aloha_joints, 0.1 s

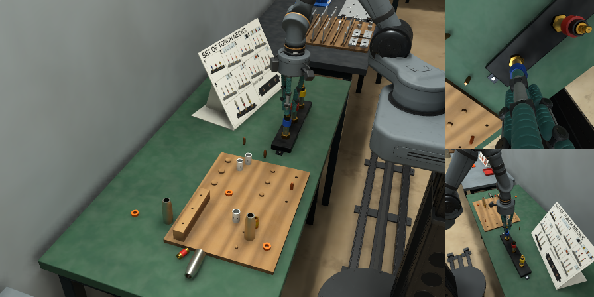R joints 51 -50 29 134 -5 19 -6, 429 -127 136, 0 0 -100, 0 -100 0, 22. Torso joints 872. Base. Camera 165 1161 892, 29 -76 -58, -93 -36 0
[0.890, -0.873, 0.499, 2.347, -0.085, 0.338, -0.101, 0.17, 0.872, 0.000, 0.000, 0.000]

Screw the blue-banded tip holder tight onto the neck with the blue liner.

[0.901, -0.887, 0.503, 2.337, -0.083, 0.345, -0.274, 0.00, 0.872, 0.000, 0.000, 0.000]
